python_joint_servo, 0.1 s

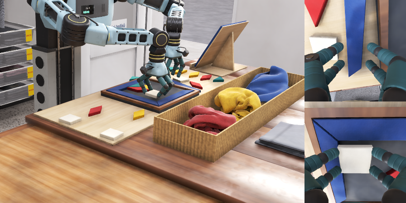R joints 71 20 -85 81 -108 85 60, 498 -52 45, 0 0 -100, -100 -1 0, 49, tips 19 -32 116, 19 33 117, -19 33 117, -19 -33 117. L joints 57 58 -75 119 -111 86 -44, 396 209 50, 0 0 -100, -22 -98 0, 40, tips 19 28 131, 19 -28 131, -19 -29 131, -19 28 131. Torso joints 675. Base. Camera 1428 -1368 594, -55 77 -34, 80 60 5
right.servo_j([1.231, 0.350, -1.481, 1.407, -1.882, 1.485, 1.046])
right.gripper.move(0.049)
right.move_thumb(0.019, -0.032, 0.116)
right.move_index(0.019, 0.033, 0.117)
right.move_middle(-0.019, 0.033, 0.117)
right.move_ring(-0.019, -0.033, 0.117)
left.servo_j([1.003, 1.018, -1.317, 2.075, -1.939, 1.501, -0.759])
left.gripper.move(0.040)
left.move_thumb(0.019, 0.028, 0.131)
left.move_index(0.019, -0.028, 0.131)
left.move_middle(-0.019, -0.029, 0.131)
left.move_ring(-0.019, 0.028, 0.131)
torso.move(0.675)
base.move(0.000, 0.000, 0.000)

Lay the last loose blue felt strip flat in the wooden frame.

right.servo_j([1.230, 0.356, -1.487, 1.422, -1.900, 1.474, 1.058])
right.gripper.move(0.033)
right.move_thumb(0.019, -0.029, 0.115)
right.move_index(0.019, 0.027, 0.116)
right.move_middle(-0.019, 0.028, 0.116)
right.move_ring(-0.019, -0.027, 0.116)
left.servo_j([0.997, 1.014, -1.321, 2.068, -1.947, 1.495, -0.759])
left.gripper.move(0.039)
left.move_ring(-0.019, 0.028, 0.132)
